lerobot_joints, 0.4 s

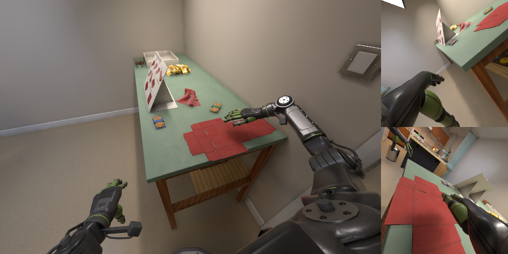R joints 30 62 -10 61 111 -81 -75, 485 -481 900, 18 25 -95, 57 76 31, 17, tips 57 98 82, 27 135 105, 4 124 121, -17 128 111, -39 116 91. L joints 33 47 -71 141 -5 -82 71, 373 108 850, 30 -6 -95, -94 18 -30, 96, tips 15 12 123, 21 -106 124, 4 -106 125, -13 -107 122, -28 -104 102. Torso joints 394. Base. Camera 99 -36 1371, 69 -30 -66, -40 -92 0
{"right_j1.pos": 30.4, "right_j2.pos": 62.0, "right_j3.pos": -10.4, "right_j4.pos": 60.9, "right_j5.pos": 111.0, "right_j6.pos": -81.3, "right_j7.pos": -75.3, "right_grip.pos": 17, "right_thumb_x.pos": 56.5, "right_thumb_y.pos": 97.9, "right_thumb_z.pos": 81.9, "right_index_x.pos": 27.4, "right_index_y.pos": 135.1, "right_index_z.pos": 105.3, "right_middle_x.pos": 4.4, "right_middle_y.pos": 124.0, "right_middle_z.pos": 121.2, "right_ring_x.pos": -16.6, "right_ring_y.pos": 128.4, "right_ring_z.pos": 111.3, "right_little_x.pos": -39.1, "right_little_y.pos": 116.1, "right_little_z.pos": 91.4, "left_j1.pos": 33.0, "left_j2.pos": 47.4, "left_j3.pos": -71.1, "left_j4.pos": 141.3, "left_j5.pos": -4.8, "left_j6.pos": -82.1, "left_j7.pos": 70.9, "left_grip.pos": 100, "left_thumb_x.pos": 15.0, "left_thumb_y.pos": 12.0, "left_thumb_z.pos": 123.1, "left_index_x.pos": 21.1, "left_index_y.pos": -105.7, "left_index_z.pos": 124.2, "left_middle_x.pos": 4.0, "left_middle_y.pos": -106.2, "left_middle_z.pos": 125.3, "left_ring_x.pos": -12.6, "left_ring_y.pos": -106.9, "left_ring_z.pos": 121.5, "left_little_x.pos": -28.2, "left_little_y.pos": -104.4, "left_little_z.pos": 102.2, "t1.pos": 393.6, "forward.pos": 0.0, "left.pos": 0.0, "turn_left.pos": 0.0}

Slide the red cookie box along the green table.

{"right_j1.pos": 30.4, "right_j2.pos": 62.0, "right_j3.pos": -10.4, "right_j4.pos": 60.9, "right_j5.pos": 111.0, "right_j6.pos": -81.3, "right_j7.pos": -75.3, "right_grip.pos": 0, "right_thumb_x.pos": 32.4, "right_thumb_y.pos": 78.9, "right_thumb_z.pos": 95.7, "right_index_x.pos": 28.3, "right_index_y.pos": 109.9, "right_index_z.pos": 121.4, "right_middle_x.pos": 5.5, "right_middle_y.pos": 39.5, "right_middle_z.pos": 68.7, "right_ring_x.pos": -9.5, "right_ring_y.pos": 35.7, "right_ring_z.pos": 62.2, "right_little_x.pos": -22.2, "right_little_y.pos": 36.6, "right_little_z.pos": 55.8, "left_j1.pos": 33.0, "left_j2.pos": 47.4, "left_j3.pos": -71.1, "left_j4.pos": 141.3, "left_j5.pos": -4.9, "left_j6.pos": -82.1, "left_j7.pos": 70.9, "left_grip.pos": 100, "left_thumb_x.pos": 15.0, "left_thumb_y.pos": 12.0, "left_thumb_z.pos": 123.1, "left_index_x.pos": 21.1, "left_index_y.pos": -105.6, "left_index_z.pos": 124.2, "left_middle_x.pos": 4.0, "left_middle_y.pos": -106.2, "left_middle_z.pos": 125.3, "left_ring_x.pos": -12.6, "left_ring_y.pos": -106.9, "left_ring_z.pos": 121.5, "left_little_x.pos": -28.2, "left_little_y.pos": -104.3, "left_little_z.pos": 102.2, "t1.pos": 393.6, "forward.pos": -0.1, "left.pos": -0.1, "turn_left.pos": 0.0}
